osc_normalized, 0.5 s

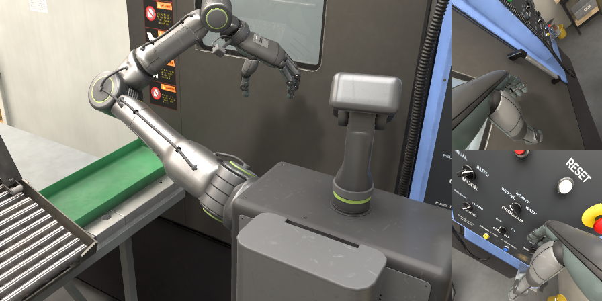R 338 -367 1290, 0 0 -100, 100 0 0, 114, tips 18 -13 147, 25 124 148, 5 125 149, -15 125 145, -33 123 122. L 423 365 1296, 29 9 -95, -44 90 -5, 96, tips 18 1 148, 25 -112 149, 5 -113 149, -15 -113 145, -32 -112 127. Camera -669 -224 1754, 75 49 -45, 55 -84 0

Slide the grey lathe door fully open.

[0.004, 0.001, 0.000, 0.000, 0.000, 0.000, -1.00, 0.000, 0.000, 0.000, 0.000, 0.000, 0.000, 0.000, 0.000, 0.000, 0.000, 0.000, 0.000, 0.000, 0.000, 0.000, 0.010, -0.337, -0.187, 0.058, -0.185, -0.530, -0.69, 0.000, 0.000, 0.000, 0.000, 0.000, 0.000, 0.000, 0.000, 0.000, 0.000, 0.000, 0.000, 0.000, 0.000, 0.000]
